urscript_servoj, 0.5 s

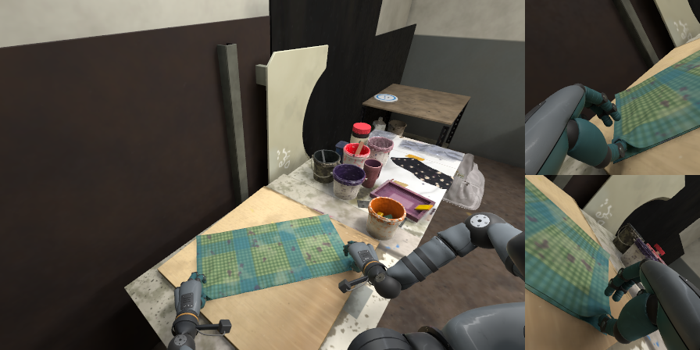R joints 84 0 -130 96 -164 81 -58, 484 39 50, 43 -8 -90, 90 12 42, 27, tips 15 26 124, 23 68 125, 6 68 125, -10 40 66, -21 39 60. L joints -22 46 29 71 128 -29 -77, 407 535 52, 60 -4 -80, -79 -18 -58, 28, tips 15 -25 124, 24 -68 125, 6 -68 125, -10 -41 66, -21 -39 59. Torso joints 649. Camera -48 347 803, 81 -2 -58, -5 -100 -3
servoj([1.4635, -0.0003, -2.2717, 1.6683, -2.8595, 1.4212, -1.0142]) # right
rq_move(182) # right
set_thumb([0.015, 0.026, 0.124]) # right
set_index([0.023, 0.068, 0.125]) # right
set_middle([0.006, 0.068, 0.125]) # right
set_ring([-0.010, 0.040, 0.066]) # right
set_little([-0.021, 0.039, 0.060]) # right
servoj([-0.3806, 0.7972, 0.5062, 1.2446, 2.2421, -0.5074, -1.3440]) # left
rq_move(181) # left
set_thumb([0.015, -0.025, 0.124]) # left
set_index([0.024, -0.068, 0.125]) # left
set_middle([0.006, -0.068, 0.125]) # left
set_ring([-0.010, -0.041, 0.066]) # left
set_little([-0.021, -0.039, 0.059]) # left
set_torso([0.649])

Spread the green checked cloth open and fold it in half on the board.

servoj([1.5093, 0.0351, -2.2605, 1.8733, -2.8413, 1.5612, -0.9839]) # right
rq_move(183) # right
set_middle([0.006, 0.069, 0.125]) # right
servoj([-0.6059, 0.7917, 0.6491, 1.3888, 2.2916, -0.5135, -1.3087]) # left
set_middle([0.007, -0.068, 0.125]) # left
set_little([-0.022, -0.039, 0.060]) # left
